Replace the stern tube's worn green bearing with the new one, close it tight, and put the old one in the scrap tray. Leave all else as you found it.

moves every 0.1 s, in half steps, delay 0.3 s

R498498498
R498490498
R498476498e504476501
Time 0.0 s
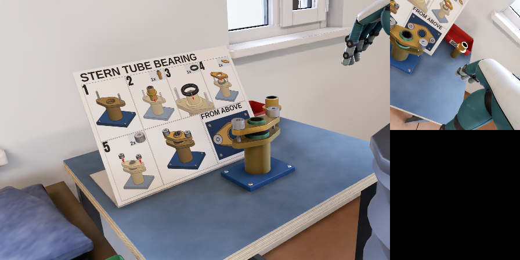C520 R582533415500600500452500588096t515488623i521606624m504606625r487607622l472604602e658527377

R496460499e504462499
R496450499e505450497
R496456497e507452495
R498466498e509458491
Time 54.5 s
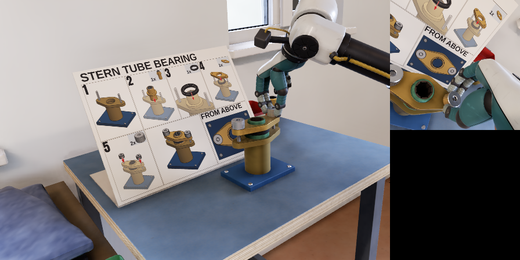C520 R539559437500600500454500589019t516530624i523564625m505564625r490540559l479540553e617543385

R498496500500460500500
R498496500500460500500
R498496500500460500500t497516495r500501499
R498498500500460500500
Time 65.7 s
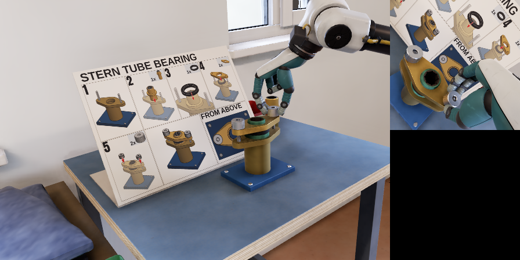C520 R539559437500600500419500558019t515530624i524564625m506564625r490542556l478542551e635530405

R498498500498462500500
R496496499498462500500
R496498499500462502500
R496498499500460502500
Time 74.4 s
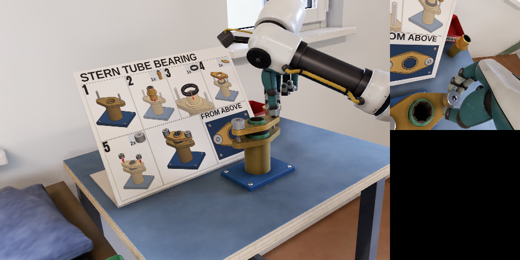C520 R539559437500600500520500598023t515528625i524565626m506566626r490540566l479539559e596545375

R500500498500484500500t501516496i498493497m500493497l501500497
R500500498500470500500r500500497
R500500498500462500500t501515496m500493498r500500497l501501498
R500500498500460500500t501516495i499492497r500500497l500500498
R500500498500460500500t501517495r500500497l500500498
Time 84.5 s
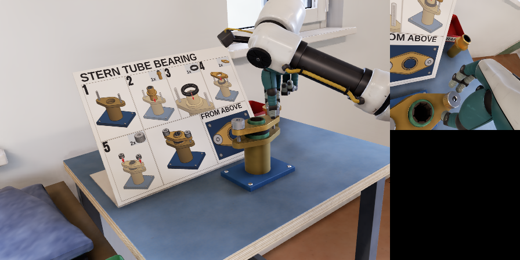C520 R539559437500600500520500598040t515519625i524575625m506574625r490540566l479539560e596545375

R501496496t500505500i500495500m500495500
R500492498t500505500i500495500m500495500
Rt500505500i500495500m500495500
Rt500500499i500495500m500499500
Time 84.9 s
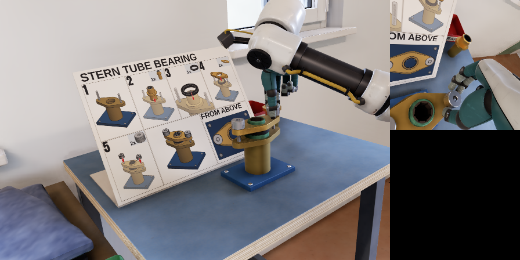C520 R539559437500600500520500598028t515526625i524569625m506569625r490540566l479539560e596545375

Rt500503499i500499500m500498499
R500498498500498500500t500510498i499497499m500496498r500500499l500500499
R499500496500484500500t501516496i499495498m500493497r500500497l501500497
R498500498500470500500t501520494i499492497m500491496
R500500498500462500500t501518494r500500497l501501497
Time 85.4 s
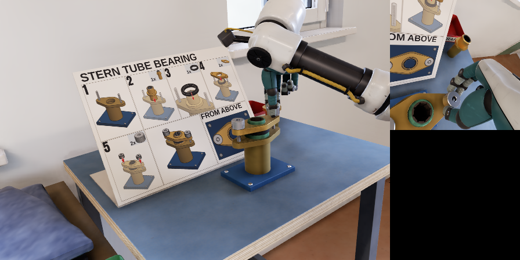C520 R539559437500600500520500598022t515528625i524565626m506565626r490540566l479539560e596545375

R500500500500460500500r500500497
R498500500500460500500m499491497r500500497l500500498
R498498498500460500500r500500497l500500498
R498498498500460500500
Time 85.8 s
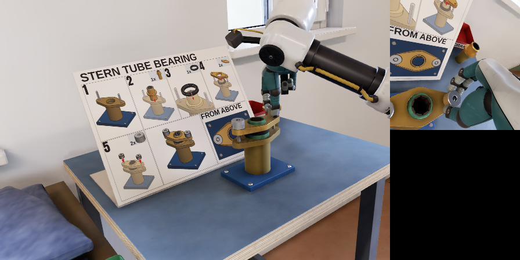C520 R539559437500600500503500600019t516530624i524564625m507565625r490540563l479540557e601545376

R498498498502460500500m500492497r500501497l500501498
R500498498502462500500
R500498500500462500500
R498498500500460500500r499501499l500501498
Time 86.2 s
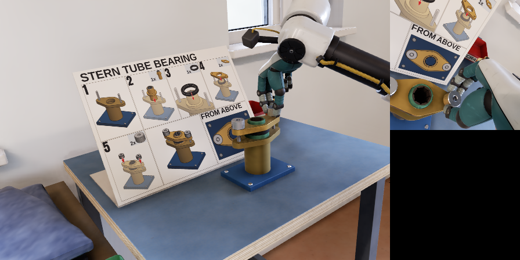C520 R539559437500600499474501597019t516530624i524564625m506564625r490540559l479540554e610545380

R498498500500460500500
R498498500500462502500
R498498498500462502500r500502499
R498498498500460500500
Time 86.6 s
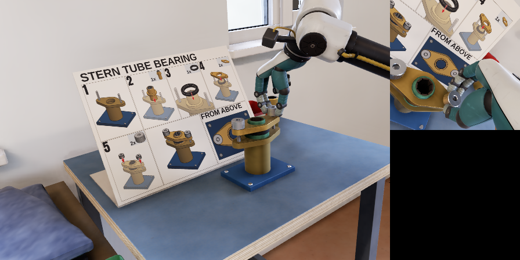C520 R539559437500600500444500583019t516530624i524564625m506564625r490541557l478541551e620542387

R498498500500460500500
R498498500500462500500
R498498498500462500500
R496498497498460500500
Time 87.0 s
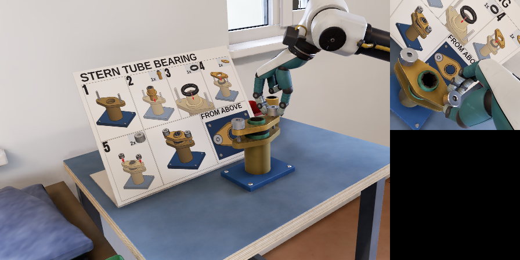C520 R539559437500600500426500567019t516530624i524564625m506564625r490543556l478542551e631536398

R496498497498460500500
R496498499500462500500
R496498497500462502500
R496498497500462502500
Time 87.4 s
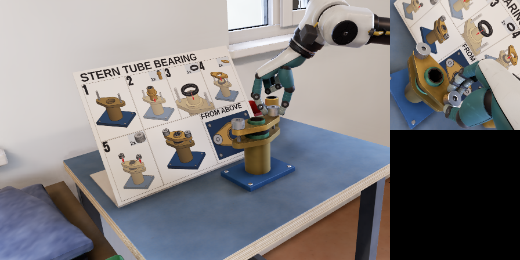C520 R539559437501600500408501540019t516530624i524564625m506564625r490543556l478542551e639524412

R496498497500460500500
R496498497500460500500
R496498497500460500500
R496498499500462500500
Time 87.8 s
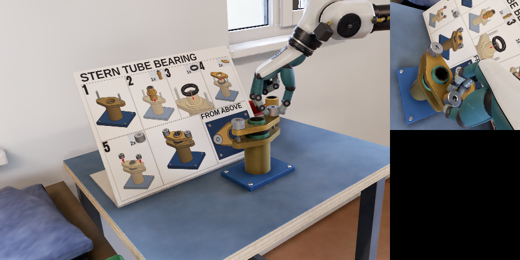C520 R539559437500600500401500513019t516530624i524564625m506565625r490543556l478542551e643510424

R496498499498462500500
R496498497500460500500t499517495
R496498497500460500500
R496498497500460500500
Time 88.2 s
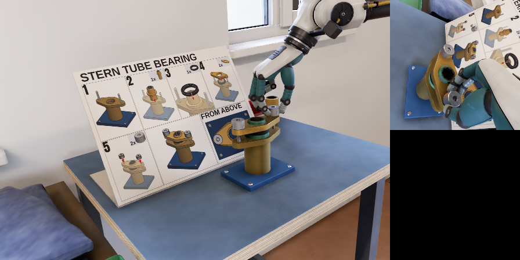C520 R539559437500600500401500488019t516530624i524564625m506564625r490543556l478542551e642501430

R496498497500460500500
R496498497500462500500
R496496497498462500500
R496496497498460500500
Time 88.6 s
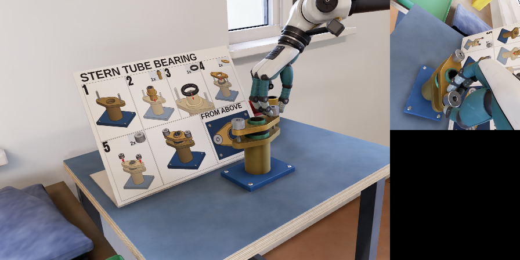C520 R539559437500600500408500460019t515530624i524564625m506564625r490543556l478542551e638501432

R496498497500460500500
R497498495500460500500
R497496495500460498500
R497496495500460498500
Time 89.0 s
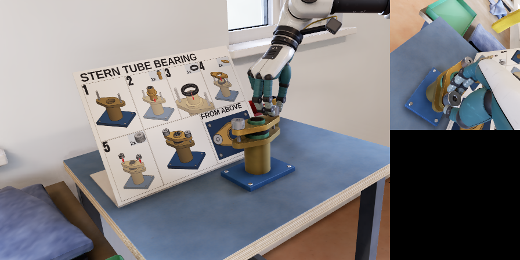C520 R539559437500600500425499434019t515529624i524564625m506564625r490543556l478542551e632506431

R497498495500460498500
R497498495500460500500
R497498495500460500500
R497498495500460500500
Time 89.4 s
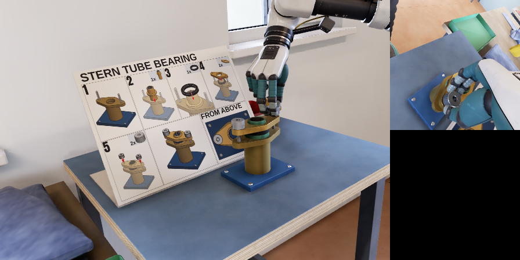C520 R539559437500600500447500415019t515529624i524563625m506564625r490543556l478542551e623513429

R497496495500464498500
R497496495500476498500
hold
hold
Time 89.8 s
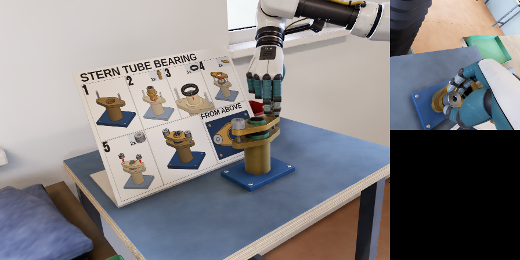C520 R539559437499600500473500404019t515529624i524563625m506564625r490543556l478542551e613519426

Rt500514496i499495498m500495498
Rt500505499i500498500m500498500
Rt500499500i500501500m500501500
Rt500497500i500503500m500503500
Rt500496500i500505500m500505500
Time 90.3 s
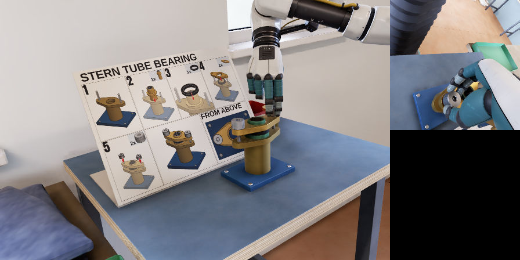C520 R539559437500600500480500402020t515529624i524564625m506564625r490543556l478542551e609520424

Rt499491499i500509500m500509500r500498503l500499504
Rt499491499r500499503l500499503
R500498498t499496499r500498506l501498505
Rt500500501r500499504l500500503
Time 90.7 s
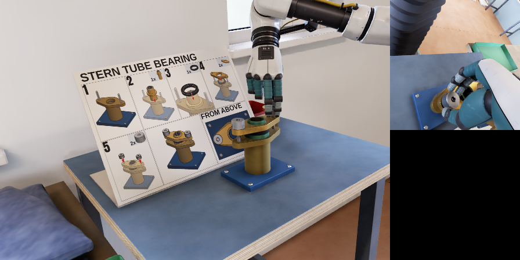C520 R539559437500600500480500402029t516524625i524568625m506568625r490543556l478542551e609520424

Rt500502500l500500503
Rt500501500r500500502l500500502
Ri500500501r500500502
Rr500500502l500500501
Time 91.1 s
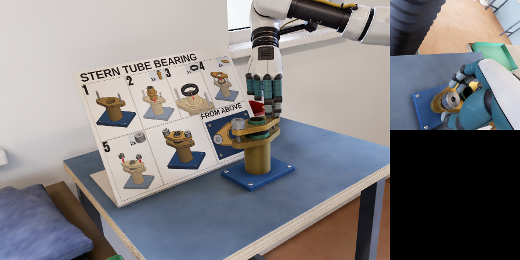C520 R539559437500600500480500402041t515518624i524574625m506574625r490541562l478540556e609521424

Rr500500502l501500501
hold
R500498498500504500500r500499501
R500496498500524500500l500499501
R500496498500544500500
R502496498500554500500
R502498498500558500500
